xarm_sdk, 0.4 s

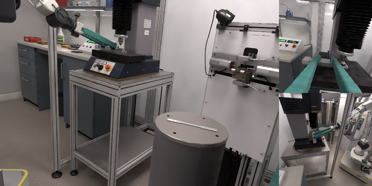R 753 615 1036, 64 69 -34, 73 -68 0, 61. Camera 830 -883 1151, 11 95 -29, 99 -8 8
arm.set_servo_cartesian([753.1, 614.6, 1036.4, -179.7, -69.8, 46.6])
arm.set_gripper_position(273)

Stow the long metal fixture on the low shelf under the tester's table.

arm.set_servo_cartesian([746.0, 606.9, 1045.0, -179.7, -70.0, 46.7])
arm.set_gripper_position(202)
